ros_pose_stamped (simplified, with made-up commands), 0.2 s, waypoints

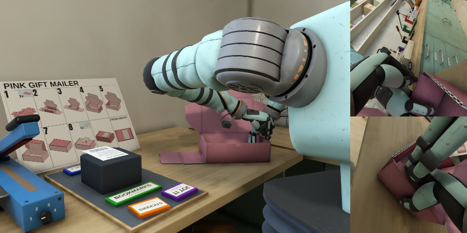R 511 -120 828, 5 -22 -97, 23 95 -20, 8, tips 12 30 104, 18 51 104, 3 51 105. L 468 -102 887, 9 -49 -87, 54 76 -37, 0, tips 11 -43 102, 18 -38 104, 3 -44 106. Base. Camera -318 511 1118, 92 -34 -17, -34 -94 1
right_pose: {position: {x: 0.5110, y: -0.1196, z: 0.8279}, orientation: {x: 0.112, y: 0.987, z: -0.107, w: 0.039}}
right_gripper: {position: 0.0080}
right_thumb: {thumb_x: 0.0122, thumb_y: 0.0301, thumb_z: 0.1037}
right_index: {index_x: 0.0177, index_y: 0.0507, index_z: 0.1044}
right_middle: {middle_x: 0.0029, middle_y: 0.0507, middle_z: 0.1049}
left_pose: {position: {x: 0.4676, y: -0.1023, z: 0.8866}, orientation: {x: 0.261, y: 0.931, z: -0.230, w: 0.110}}
left_gripper: {position: 0.0000}
left_thumb: {thumb_x: 0.0111, thumb_y: -0.0430, thumb_z: 0.1025}
left_index: {index_x: 0.0184, index_y: -0.0379, index_z: 0.1041}
left_middle: {middle_x: 0.0033, middle_y: -0.0436, middle_z: 0.1057}
base: {forward: 0.0000, left: 0.0000, turn_left: 0.000}

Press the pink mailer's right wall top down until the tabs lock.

right_pose: {position: {x: 0.5111, y: -0.1197, z: 0.8274}, orientation: {x: 0.112, y: 0.987, z: -0.107, w: 0.039}}
right_gripper: {position: 0.0049}
right_thumb: {thumb_x: 0.0124, thumb_y: 0.0319, thumb_z: 0.1035}
right_index: {index_x: 0.0175, index_y: 0.0485, index_z: 0.1044}
right_middle: {middle_x: 0.0030, middle_y: 0.0503, middle_z: 0.1044}
left_pose: {position: {x: 0.4682, y: -0.1014, z: 0.8831}, orientation: {x: 0.261, y: 0.931, z: -0.229, w: 0.110}}
left_thumb: {thumb_x: 0.0132, thumb_y: -0.0445, thumb_z: 0.1021}
left_index: {index_x: 0.0175, index_y: -0.0343, index_z: 0.1022}
left_middle: {middle_x: 0.0041, middle_y: -0.0398, middle_z: 0.1039}
base: {forward: -0.0001, left: -0.0001, turn_left: 0.000}
